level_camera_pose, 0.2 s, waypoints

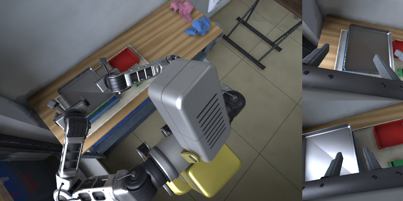R -185 742 369, -45 76 46, 72 0 70, 50. L -299 700 209, -45 72 54, 77 0 64, 110. Base. Camera 1746, 6 94 33, 100 -6 0
R454685342455576546572500570050 L425675302455572554577500564110 B500500500

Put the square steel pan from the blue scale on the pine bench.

R452689344455576546572500570047
